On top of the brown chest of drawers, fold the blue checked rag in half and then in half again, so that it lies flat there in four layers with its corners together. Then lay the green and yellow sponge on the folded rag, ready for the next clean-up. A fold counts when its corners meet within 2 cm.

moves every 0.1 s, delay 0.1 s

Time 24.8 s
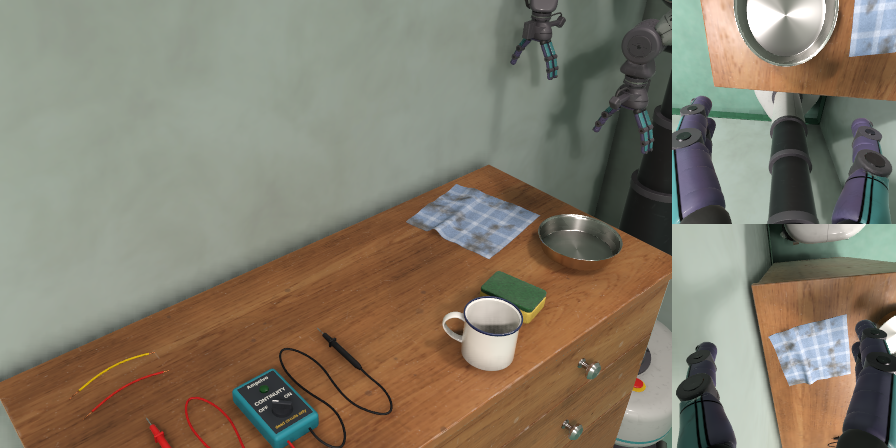C534 R600633590500600500561500421083t500450596i508549597m492549597e607535599 L624640526500600500439500579083t500550596i508451597m492451597e662562504

hold
R500499499500510500500t500502500i500499500m500499500 L499498501500496500500t500498500i500501500m500501500
R500499498500527500500t500508503i500494502m500494502 L497496503500489500500t500491503i500507502m500507502
R499498496500541500500t500501500i500499500m500499500 L494494505500483500500t500499500i500502500m500502500
R498496494500551500500t500503499i500496499m500496499 L492491507500480500500t500497500i500504500m500504500
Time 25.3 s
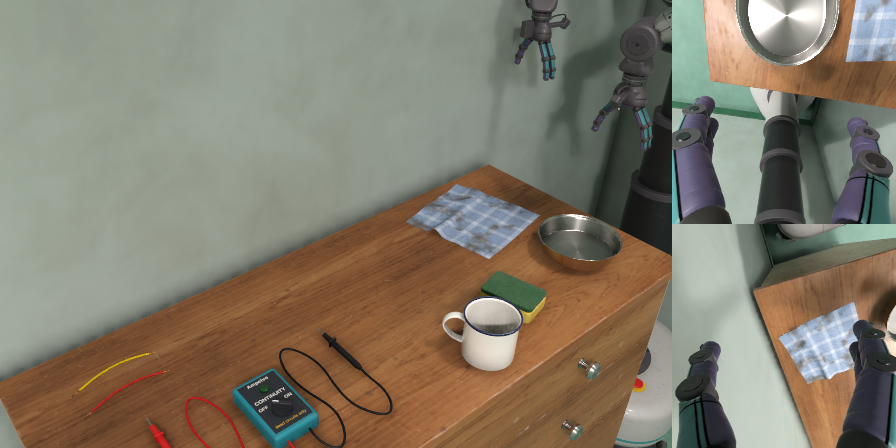C534 R600632589500600500538500407081t500454597i508546598m492546598e607535598 L624639526500600500430500572081t500546597i508454598m492454598e662562505

R496495493499555500500 L491489508500478500500t500499498i500503499m500503499
R495494492499556500500t500503499i500497499m500497499 L489488509499477500500t500497499
R493493491500557500500t500505500i500496500m500496500 L488487510499477499500t500495499i500505499m500505499
R492492490500557500500i500494500m500494500 L487486510500477499500t500496500i500504500m500504500
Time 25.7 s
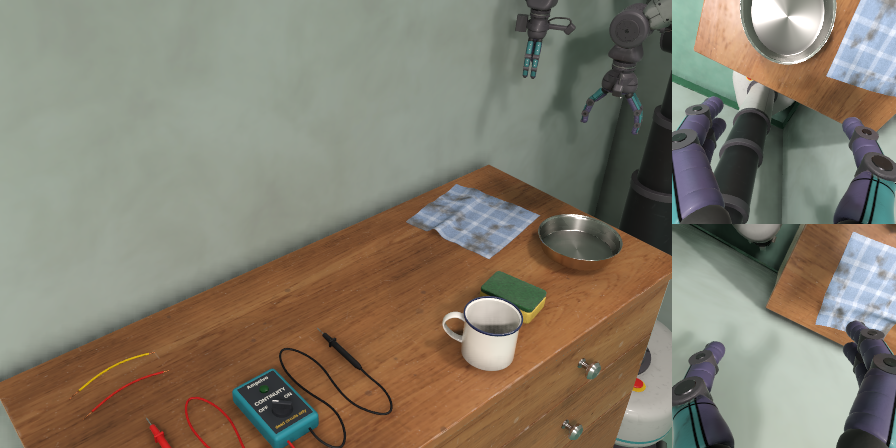C534 R598630586500600500457500410076t500456596i508543597m492543597e609534597 L619634530500600499411500545075t500544596i508458597m492458597e660559509

R490491489500556501500t500506500i500492500m500492500 L486486511500477500500t500494500i500507500m500507500
R489490489500556501500t500508500i500495500m500495500 L486485511500478500500t500492500
R487489488499556501500t500509500i500494500m500494500 L486484511500478500500t500491500i500508500m500508500
R486488487499556501500t500508500i500494500m500494500 L486484512500477500500t500492500i500505500m500505500
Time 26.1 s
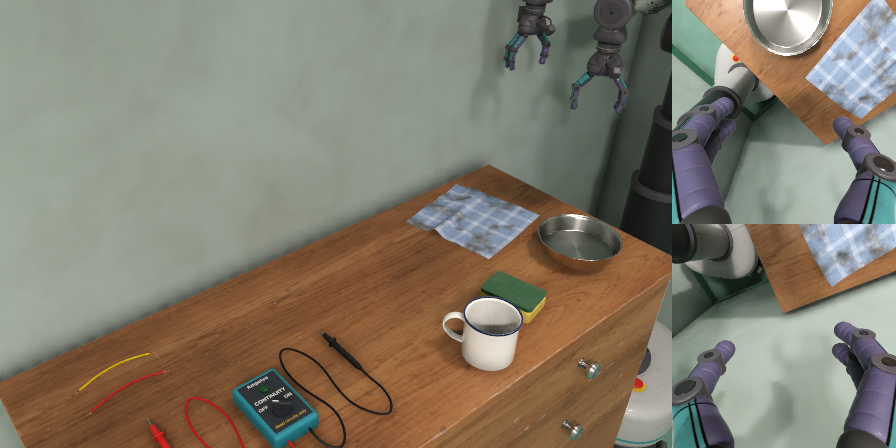C534 R593626581499600500403499474061t500464596i508536597m492536597e613533592 L613628535501600500401501512060t500536596i508464597m492464597e657557514

R485488487500557500500t500506500i500492500m500492500 L486485512500477500500t500494500i500507500m500507500
R484488487500557500500t500506500i500490500m500490500 L486485512500478500500t500494500
R483487487500556501500t500506500i500489500m500489500 L486485512500478500500t500494500i500507500m500507500
R483487488500556500500t500506500i500495500m500495500e506507487 L486485511500477500500t500494500
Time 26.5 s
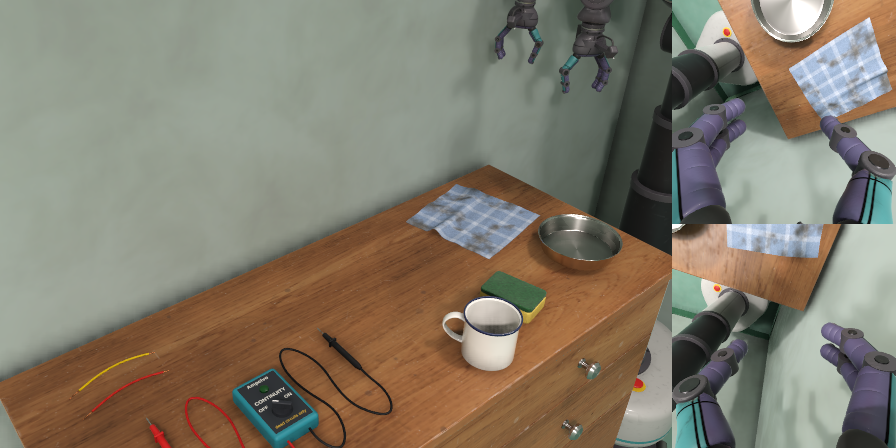C534 R585620575499600501424498565041t500473596i508525597m492525597e621535582 L606620541501600500404501473044t500527596i508472597m492472597e653555522

R483487488500556500500t500506500i500495500m500495500e499505496 L487486510500477500500t500494500i500505500m500505500
R483488489500557500500t500505499i500491499m500491499e496505498 L488487510501478500500i500505500m500505500
R484489490500557500500t500516495i500483496m500484496e495505498 L489488509501478500500t500495499e495504510
R485489491501557500500t500503500i500499500m500499500e494506499 L490489508500477499500t500487496i500510498m500510498e495507507
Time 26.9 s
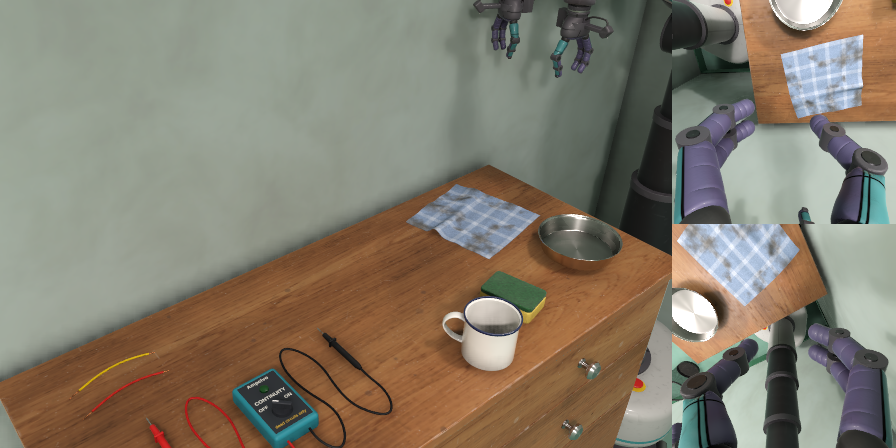C534 R577615570500600502499498600024t500481595i508516596m492516596e619537581 L601615545501600502419502442032t500521596i508478597m492478597e651556528

R487491493501553500500t500498501i500505501m500505501e496507496 L492491507500479499500t500499500i500501500m500501500e496507507
R490493496501546500500m500508502e499508494 L494493505500482500500t500503501i500501500m500501500
R494496497500531500500 L497496503500488500500i500498501m500498501
R498498499500513500500 L499498501m500499500
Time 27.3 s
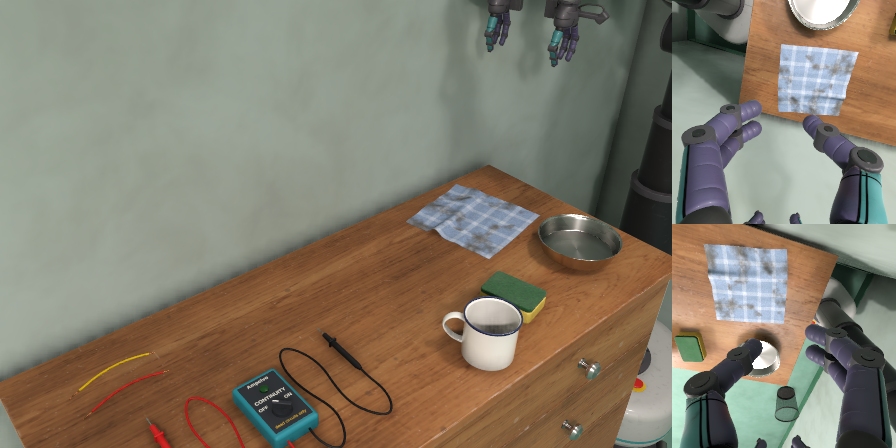C534 R573612567502600502561497579029t500480596i508520597m492520597e618540579 L598612547502600502437503422028t500520596i508481597m492481597e649558531

Lt500501500i500499500
hold
hold
R500501500 L500501500
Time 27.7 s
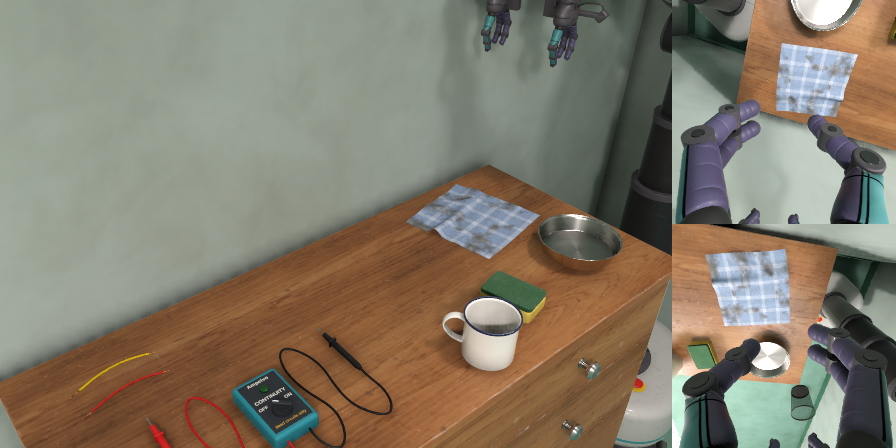C534 R573612567502600502562497578030t500479596i508520597m492520597e618540579 L598612547502600502437503422030t500521596i508480597m492480597e649558531

R500504500e501504499 L500504500e500503500
R500508500e501509500 L500509500e501508500
R501513500e501513501 L501513500e501513499
R501516500e501517500 L501516500e501517499
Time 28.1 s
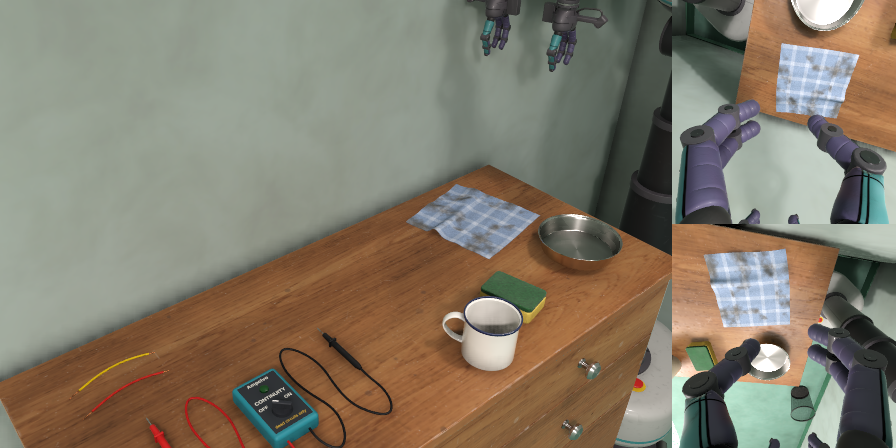C534 R573615567502600502562497578030t500479596i508520597m492520597e618542578 L598615547502600502437503422030t500521596i508480597m492480597e649560531

R500520500e500520500 L500520500e500520500
R500524500e499522499 L500524500e500522500
R500525500e499522499 L500525500e500522500
R500522500e500520500 L500522500e500521500
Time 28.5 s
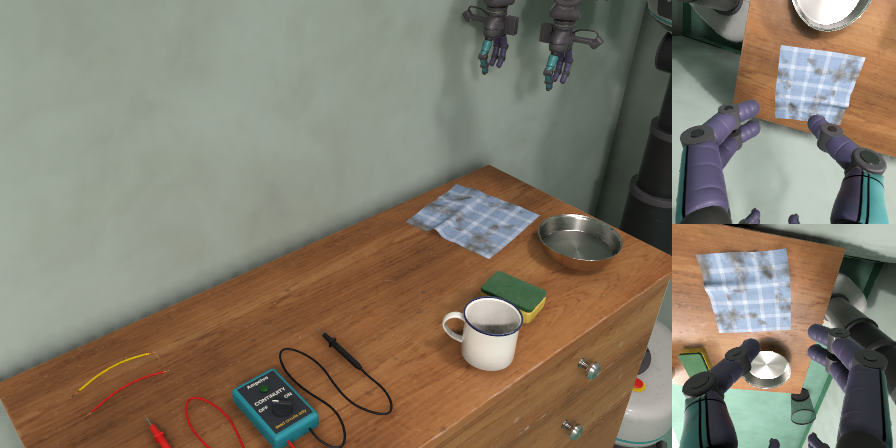C534 R573626567502600502562497578030t500479596i508520597m492520597e618553578 L598626547502600502437503422030t500521596i508480597m492480597e649571531

R500519500e500519500 L501519501e500520500
R500517500e501518500 L501517501e501518499
R501517500e501518500 L500517500e500518500
R501519500e500518500 L500519500e500519500
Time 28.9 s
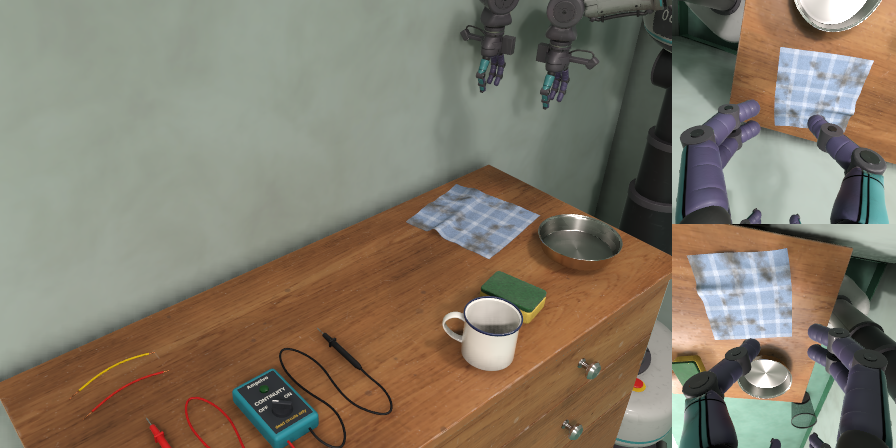C534 R573633567502600502562497578030t500479596i508520597m492520597e618560578 L598633547502600502437503422030t500521596i508480597m492480597e649577531

R500518501e500518501 L500518500e500518500
R500518501e500519500 L500518500e500518500
R500519500e501519500 L500519500e500518500
R500517500e501518500 L501517500e501518499
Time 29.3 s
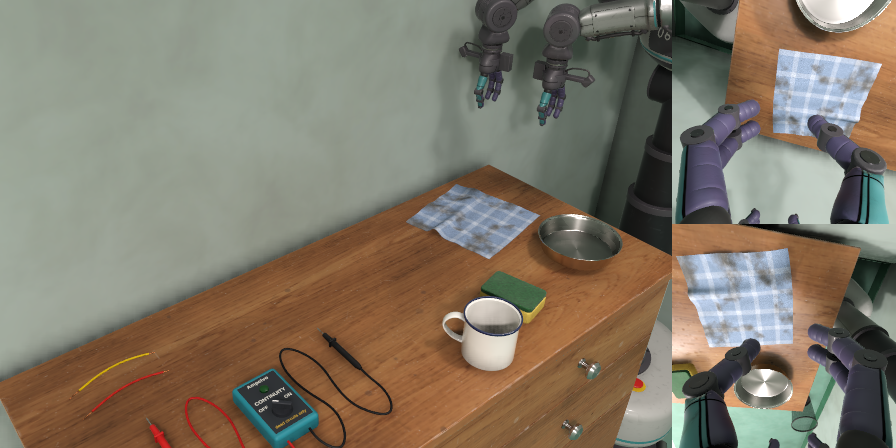C534 R573641567502600502562497578030t500479596i508520597m492520597e618568578 L598641547502600502437503422030t500521596i508480597m492480597e649585531

R500518500e501518501 L501518500e501519499
R501519500e501519501 L500519500e500520500
R501519500e501519500 L500519500e500519500
R500518500e501519500 L500518501e500518500
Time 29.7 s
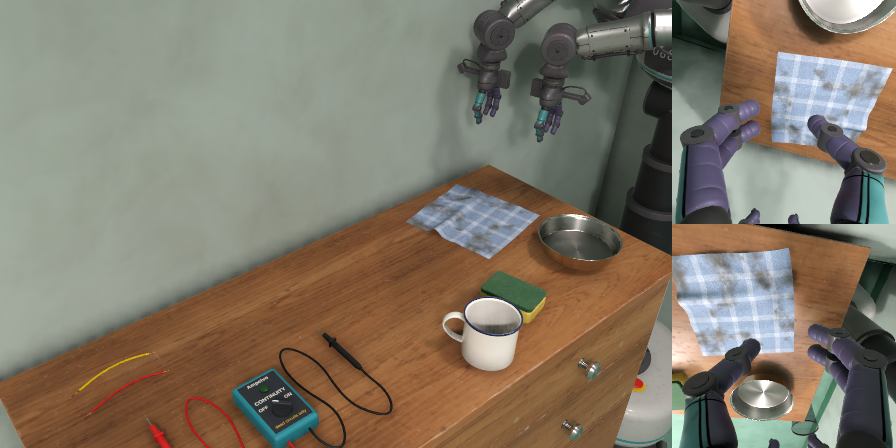C534 R573651567502600502562497578030t500479596i508520597m492520597e618578578 L598651547502600502437503422030t500521596i508480597m492480597e649596531

R500520500e500519500 L500520500e500519500
R500519500e500519500 L500519500e500519500
R500518500e501518500 L500518500e500518500
R500517500e501517501 L501517500e501517500
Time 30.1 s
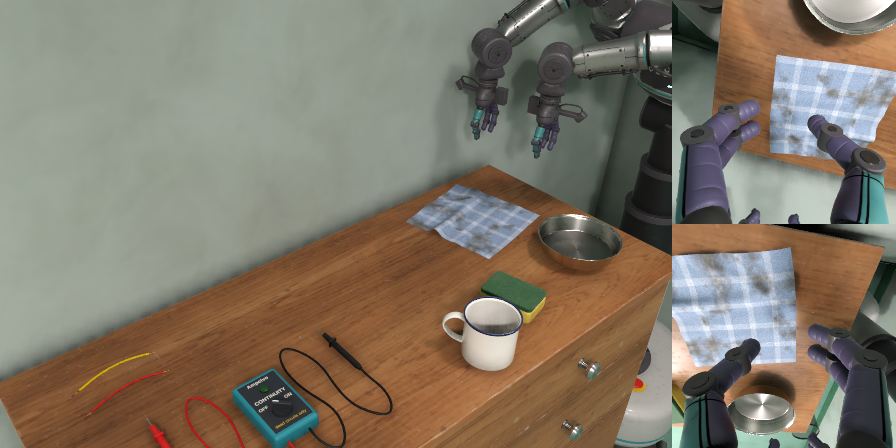C534 R573659567502600502562497578030t500479596i508520597m492520597e618587578 L598659547502600502437503422030t500521596i508480597m492480597e649604531

R500518500e501518501 L501518500e501518499
R500518500e501519500 L500518500e500519500
R501519500e501519500 L500519501e500520500
R501519501e501519500 L500519501e500520500
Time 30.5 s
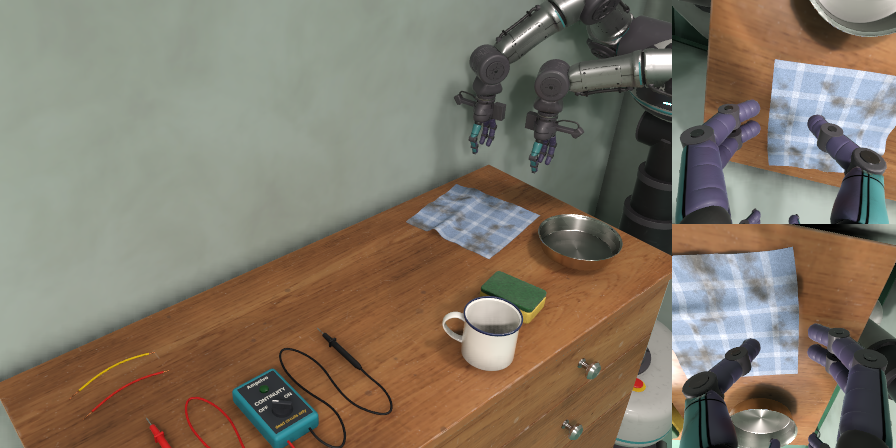C534 R573667567502600502562497578030t500479596i508520597m492520597e618595578 L598667547502600502437503422030t500521596i508480597m492480597e649612531

R500519501e500519500 L500519500e500519500
R500518500e500519500 L500518500e500518500
R500518500e500519500 L500518500e501518499
R500516500e501518501 L501516500e501517499
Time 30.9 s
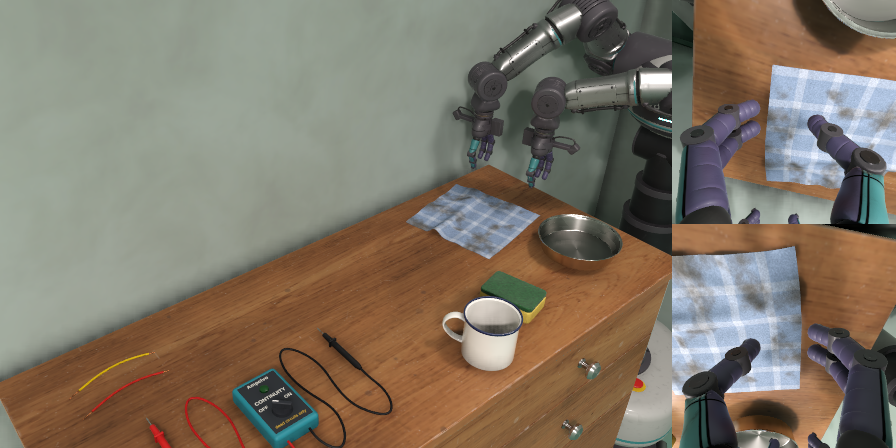C534 R573675567502600502562497578030t500479596i508520597m492520597e618601578 L598675547502600502437503422030t500521596i508480597m492480597e649619531

R500513500e502516502 L501513500e501516500
R500508500e502511501 L500508500e501511500
R500503500 L500503500
L500501500
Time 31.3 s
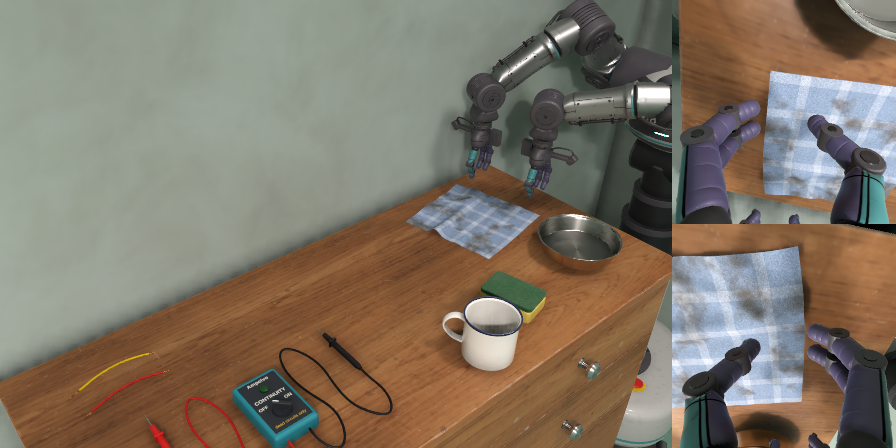C534 R573679567502600502562497578030t500479596i508520597m492520597e618608578 L598679547502600502437503422030t500521596i508480597m492480597e649625531

hold
hold
hold
R501510503500501501500 L499510503
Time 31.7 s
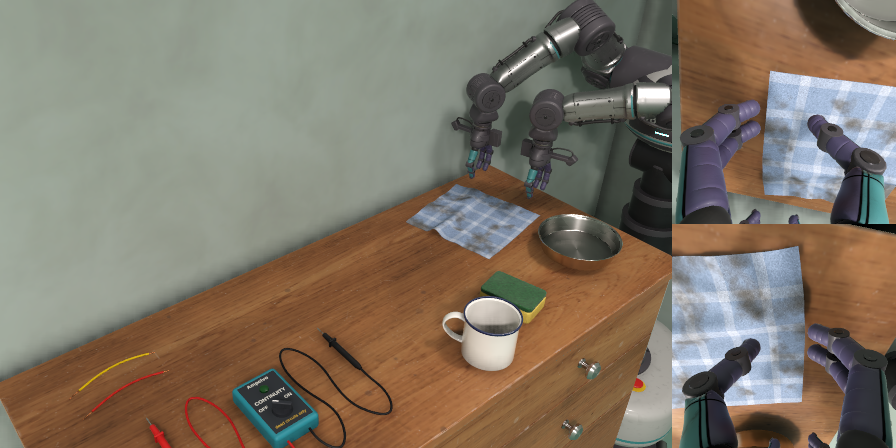C534 R573679567502600502562497578030t500479596i508520597m492520597e618608578 L598679547502600502437503422030t500521596i508480597m492480597e649626531

R501520505 L498520505500500501500
R501523505500501500500 L497523505e497518500
R501522504 L498521503
R501517502 L499516502
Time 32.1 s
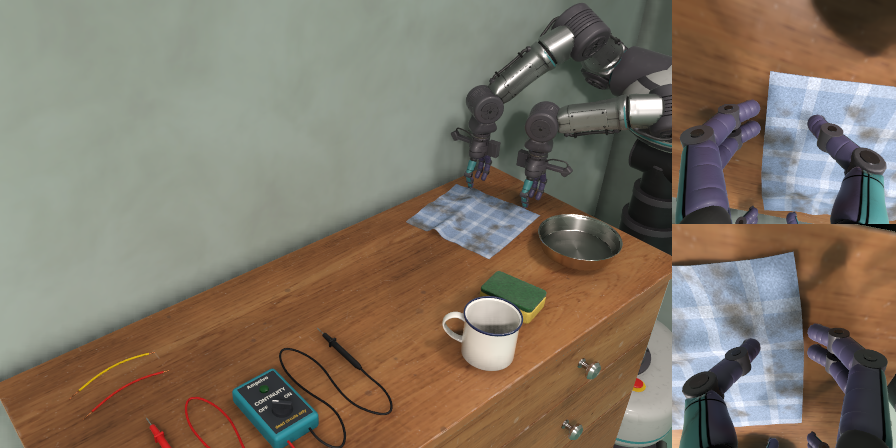C534 R573688569502600502563497577030t500479596i508520597m492520597e616611578 L597688549501600502437502422030t500521596i508480597m492480597e648630531

R500511501 L500511501
R500506501 L500506500
hold
hold
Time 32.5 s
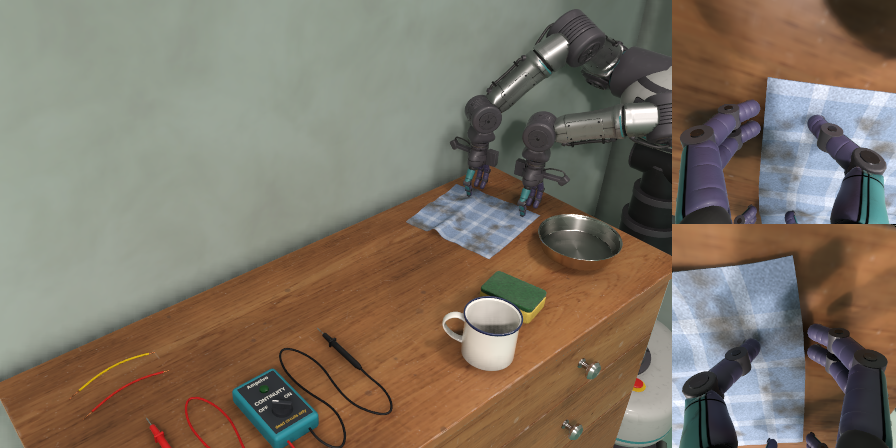C534 R573692570502600502564497577030t500479596i508520597m492520597e614614578 L597692549501600502437502422030t500521596i508480597m492480597e647634532

hold
R500500500 L501501500
R500502500 L501503500500501499500
R501504500500499500500 L500504500
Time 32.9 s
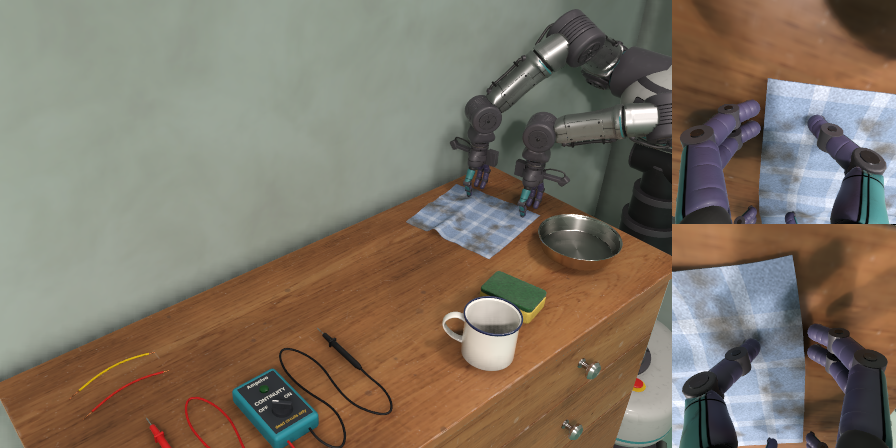C534 R573692570502600502563497577030t500479596i508520597m492520597e614614577 L597692549502600502437503422030t500521596i508480597m492480597e647635532

R501505500 L500504501
R500504500 L500503500
R500503500 L500502500
L500503500
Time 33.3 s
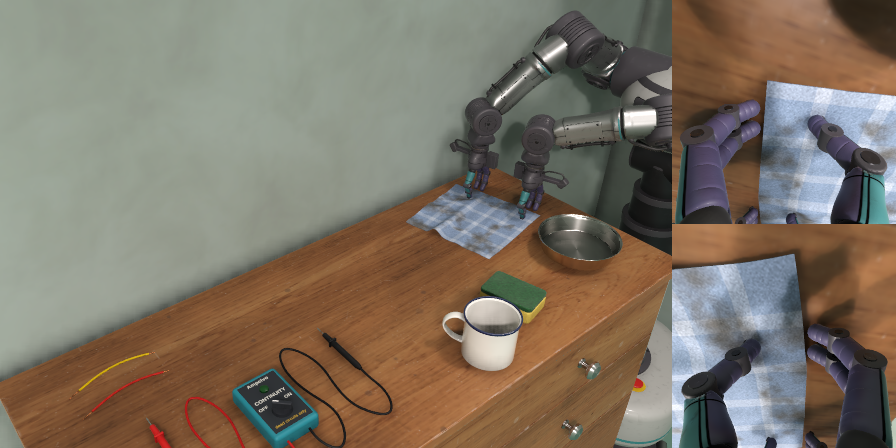C534 R573693569501600502563498578030t500480596i508520597m492520597e614614577 L597693549502600502437503423030t500521596i508480597m492480597e647635532

hold
hold
hold
Lt500501501
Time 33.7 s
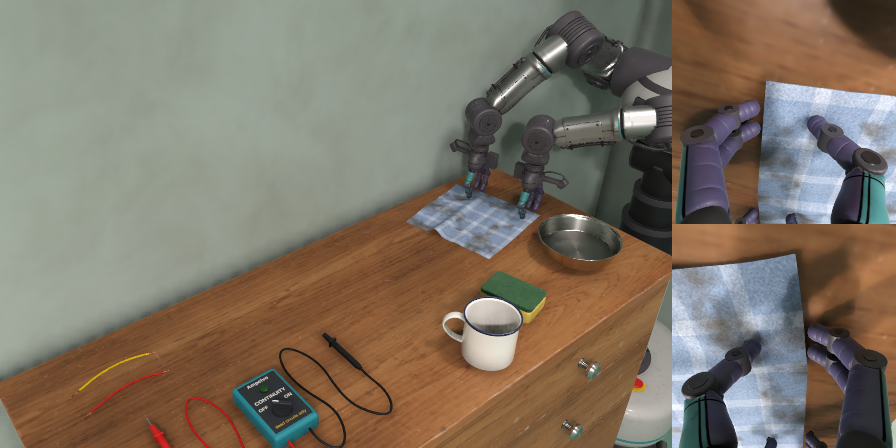C534 R573693569501600502563498578029t500480596i508520597m492520597e614614577 L597693549502600502437502423029t500520595i508480597m492480597e647635532

R500503501502501498500 L500502500502500498500
R500503500504501496500t500498501 L500502500504500497500
hold
hold
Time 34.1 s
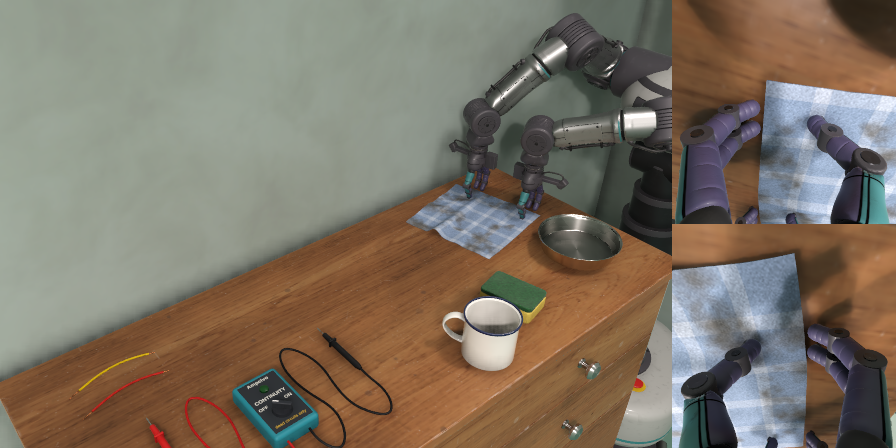C534 R573693569504600505563494577029t500480596i508520597m492520597e614616577 L597693549504600505437506423029t500520596i508480597m492480597e647637533

L501502501501500499500
hold
Lt500501501
Rt500497501
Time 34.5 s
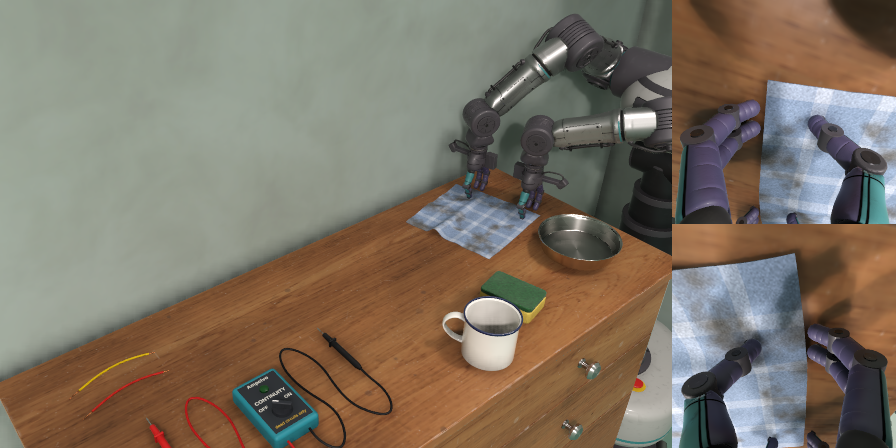C534 R573693569504600505563494577029t500480596i508520597m492520597e614616577 L597693549504600505437506423030t500521596i508480597m492480597e647637533

hold
R501503501500500500500 L500503500499500500500t500501501
R501503501498500501500 L500502500498500501500
hold
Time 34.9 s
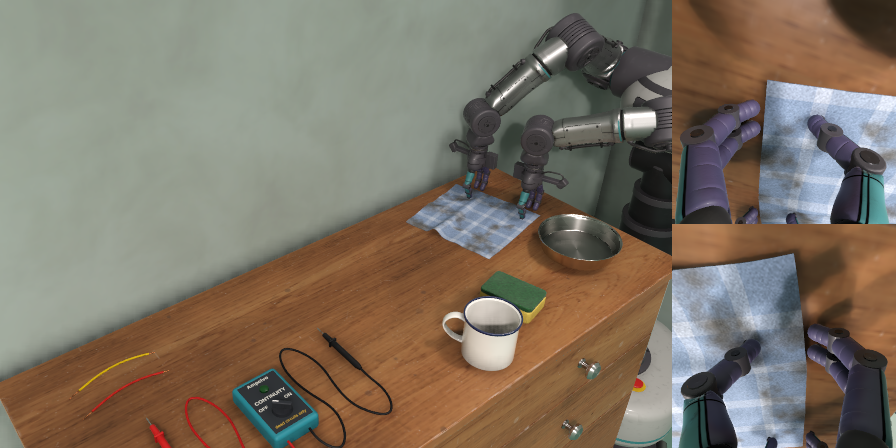C534 R573693569503600503563496577030t500479596i508520597m492520597e614615577 L597693549503600503437504423030t500521596i508480597m492480597e647636533

R500502500t500500501i500498500m500498500 Lt500499500i500502500m500501500
Rt500504501i500495500m500495500 Lt500495500i500505500m500505500
Rt500501500i500499500m500499500 Lt500499500i500501500m500501500
Rt500505499i500496499m500496499 L501501500500500500500t500494498i500503499m500503499
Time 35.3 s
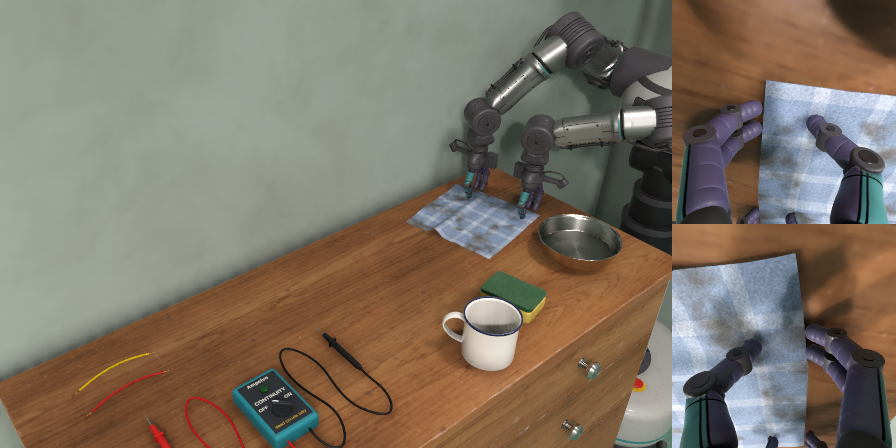C534 R573693569502600502563497577026t500481596i508517597m492517597e614615577 L597693549502600503437504423025t500519596i508482597m492483597e647636532

R501502501t500511497i500492498m500492498 L501501501t500498500i500501500m500501500
Rt500515495i500489497m500489497 Lt500498500i500502500
Ri500490497m500490497 L500501500t500494498i500505499m500505499
Rt500507498i500494499m500494499 L500502500t500488496i500510497m500510497
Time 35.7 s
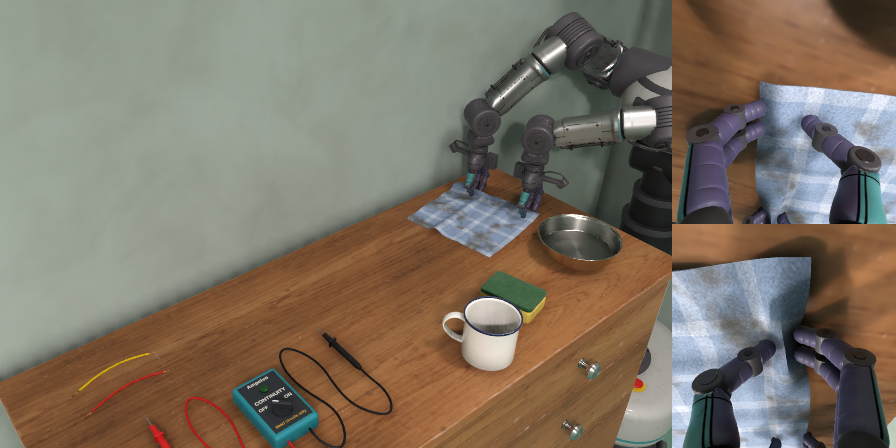C534 R573694569503600503563496577004t500493592i508509594m492508594e614615577 L597693549502600503437503423021t500516595i508484596m492484596e647636532

Rt500501501i500498500m500498500 Lt500487495i500510497m500510497
R500501500t500498503i500501502m500501502 Lt500491497i500508498m500508498
R500502500t500497503 Lt500498500i500503500m500503500
Rt500497502 L500501500t500502502i500500501m500500501
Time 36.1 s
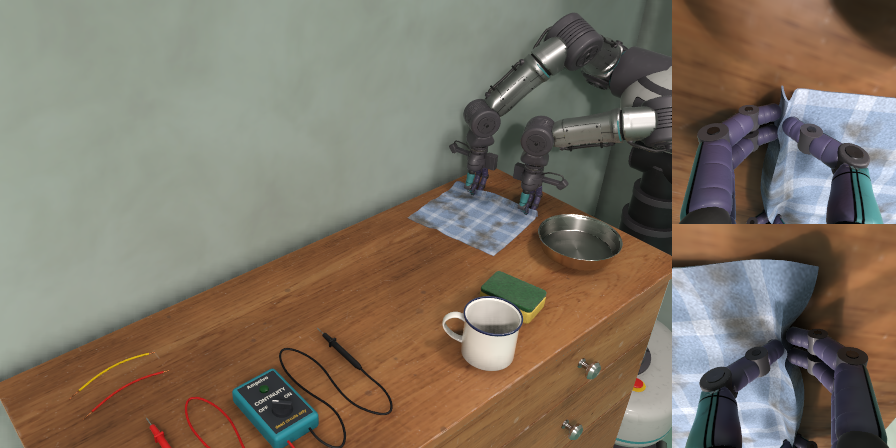C534 R573694569503600503563496577001t500495593i508507595m492507595e614615577 L597694549502600503437504423000t500505591i508493594m492493594e647636532

R500502501 L500502500t500503503i500499502m500498502
L500502500t500503503i500498502
Rt500496502i500502501m500502501 Lt500504502
R500502500 Lt500504502
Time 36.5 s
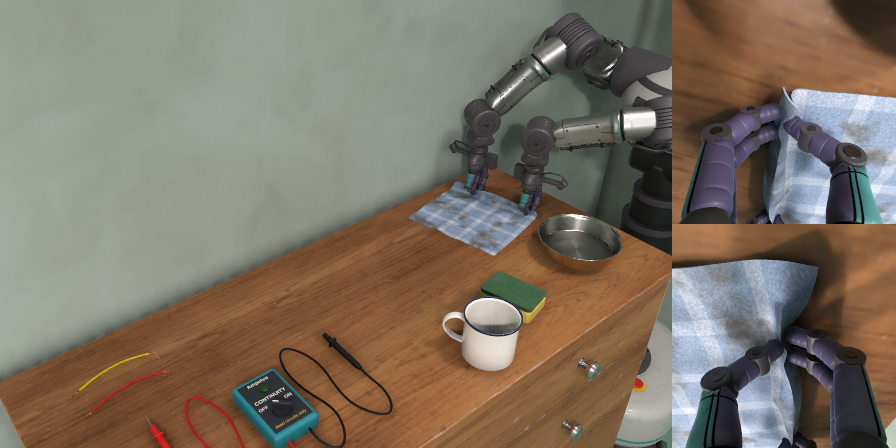C534 R573694569503600503563496577001t500494593i508507595m492507595e614615577 L597694549502600503437504423001t500505593i508493595m492493595e647636532

Lt500504502
L500502500m500498501
Rt500497503 L500501500t500504503i500498502m500498502
Rt500500503i500498502m500498502 Lt500501503i500501502m500501502
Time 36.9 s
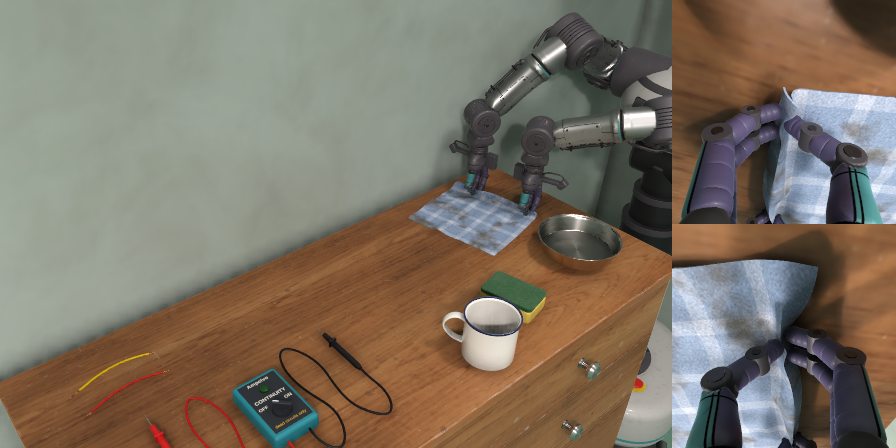C534 R573694569503600503563496577002t500494593i508507595m492507595e614615577 L597694549502600503437504423002t500506594i508493595m492492595e647636532

Lt500500502i500502501m500502501
R500502501t500501502i500497501m500497501 Lt500499502i500503501m500503501
Rt500503501i500495500m500495500 Lt500498501i500505500m500505500
R500502500t500504501i500494500m500494500 Lt500497501
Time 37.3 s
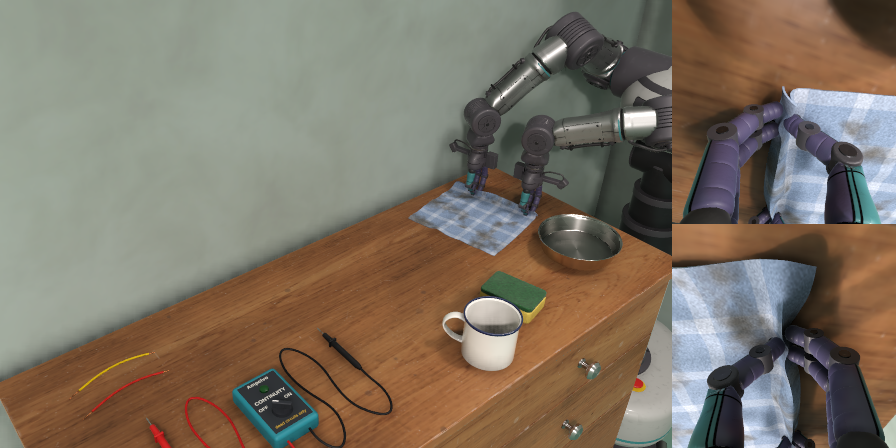C534 R573693569503600503563496577000t500495596i508506597m492506597e614615577 L597693550502600503437504423000t500505595i508494597m492494597e647636532

Rt500499500 L500502500t500496501i500506500m500506500
Ri500492499m500492499 Lt500501500i500507499m500506499
Rt500505498i500494497m500494497 Li500508499m500507499
R500502500t500511495i500491495m500491495 L500503500t500495498i500506497m500506497
